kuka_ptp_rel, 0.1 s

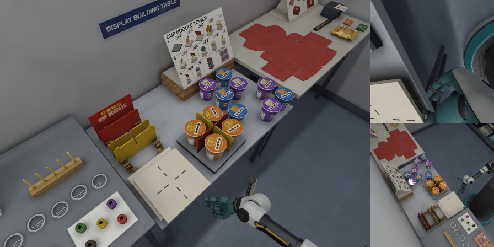R joints -23 22 96 53 -39 129, 346 -275 43, 82 54 -17, -13 -11 -98, 22, tips 15 28 124, 23 66 125, 6 66 125, -10 40 66, -21 39 60. Torso joints 430. Base. Camera 184 -14 975, 45 -40 -80, -67 -74 0

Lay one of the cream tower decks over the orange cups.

PTP_REL {A1 -1.02, A2 -2.33, A3 0.24, A4 -0.56, A5 3.55, A6 0.81}
GRIP(22.5)
